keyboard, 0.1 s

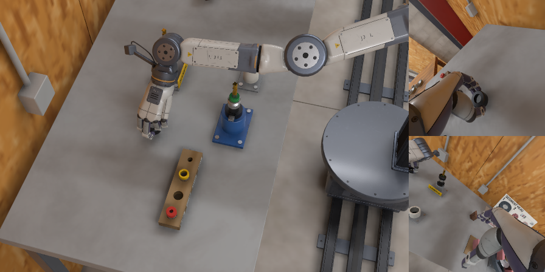R 213 887 1122, 0 100 0, -97 0 26, 96, tips 15 -12 123, 21 106 124, 4 106 125, -13 107 122, -28 104 102. L -162 1150 742, 0 100 0, 40 0 92, 34, tips 15 -22 124, 24 -71 125, 5 -71 125, -10 -40 61, -21 -40 55. Camera 1184, -2 85 52, 100 2 0

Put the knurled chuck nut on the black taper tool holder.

L> d12 r18 q4 x15 ring 0 0 -1 little -1 0 -1
